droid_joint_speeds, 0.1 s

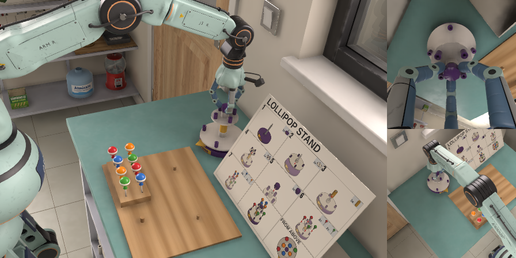R joints 1 59 50 0 67 165, 675 -13 153, -1 0 -100, -97 -24 0, 26, tips 0 -21 145, 19 11 145, -19 10 145. Torso joints 320. Base. Camera 114 -968 911, 34 71 -61, 92 -38 6

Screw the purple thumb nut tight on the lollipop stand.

[0.00, 0.04, -0.07, 0.01, 0.05, -1.88, 0.77, 0.000, 0.000, 0.000, 0.000, 0.000, 0.000, 0.000, 0.000, 0.000, 0.000, 0.000, 0.000, 0.00]
